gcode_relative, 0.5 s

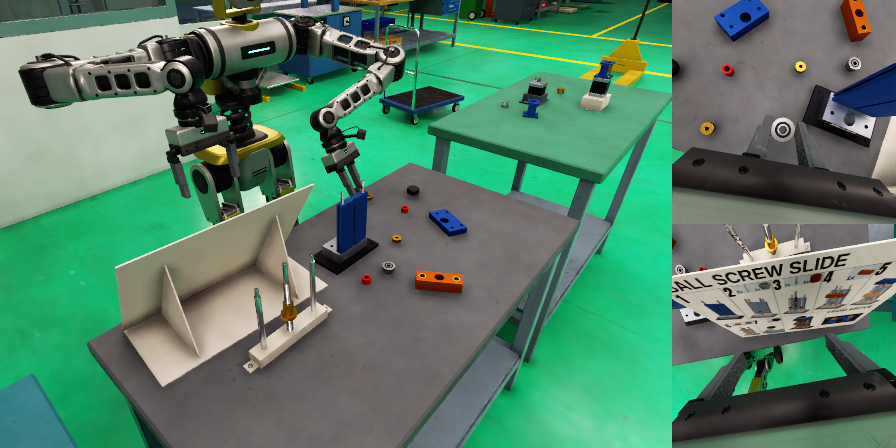R 373 -366 292, 14 0 -99, 0 -100 0, 110. L 410 59 117, 49 8 -87, 16 -99 -1, 32. Base. Camera 1089 -788 703, -56 63 -55, 75 66 0

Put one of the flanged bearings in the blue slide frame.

T2 G91 G1 X48.8 Y-97.1 Z-19.8 A-0.2 B0.0 C-7.0 S21.8
